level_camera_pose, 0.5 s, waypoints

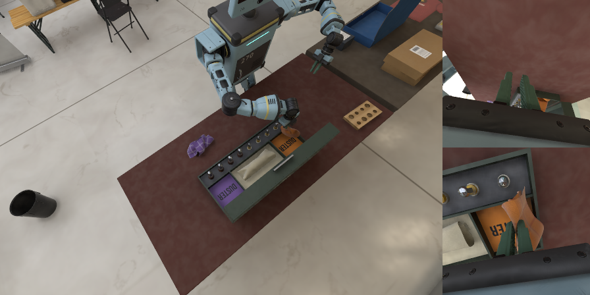R 299 1099 683, 9 99 7, 79 -11 60, 7. L 522 1066 1080, -40 87 -30, 61 0 -79, 16. Base. Camera 2036, -8 89 45, 100 9 0
R575775421509599507579489560007 L630766520460587470561500421016 B500500500

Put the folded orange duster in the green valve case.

R574781410511599508579487560007
